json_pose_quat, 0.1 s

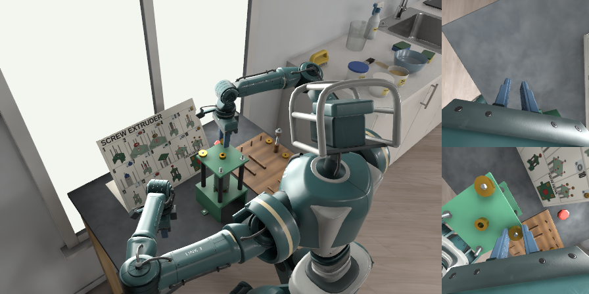R 428 22 251, 1 0 -100, 95 -30 0, 27. L 352 341 84, 1 0 -100, 84 -54 1, 22. Base. Camera -268 654 1090, 55 -49 -68, -65 -76 2
{"right": {"position": [0.428, 0.022, 0.251], "rotation": [0.000, 0.806, 0.592, 0.003], "gripper": 0.027}, "left": {"position": [0.352, 0.341, 0.084], "rotation": [0.004, 0.878, 0.478, 0.006], "gripper": 0.022}, "base": [0.000, 0.000, 0.000]}

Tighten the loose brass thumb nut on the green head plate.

{"right": {"position": [0.427, 0.021, 0.251], "rotation": [0.001, 0.918, 0.396, 0.003], "gripper": 0.000}, "left": {"position": [0.352, 0.340, 0.085]}}
